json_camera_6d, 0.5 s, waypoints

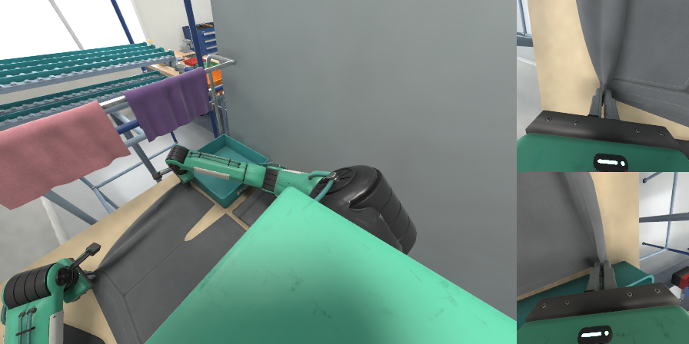R -355 37 813, -29 43 85, -71 -70 11, 5. L -557 343 564, -29 43 85, 71 70 -11, 5. Base. Head -50 48. Camera 692, 0 -67 -75
{"right": {"position": [-0.355, 0.037, 0.813], "rotation": [-0.644, 0.571, -0.509, -0.708, -0.698, 0.112], "gripper": 0.005}, "left": {"position": [-0.557, 0.343, 0.564], "rotation": [0.641, -0.571, 0.513, 0.709, 0.697, -0.110], "gripper": 0.005}, "base": [0.000, 0.000, 0.000], "head": [-0.874, 0.838]}

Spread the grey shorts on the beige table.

{"right": {"position": [-0.318, 0.033, 0.763], "rotation": [-0.644, 0.570, -0.510, -0.631, -0.773, -0.066], "gripper": 0.004}, "left": {"position": [-0.540, 0.343, 0.543], "rotation": [0.641, -0.573, 0.511, 0.635, 0.770, 0.067], "gripper": 0.001}, "base": [0.000, 0.000, 0.000], "head": [-0.873, 0.837]}
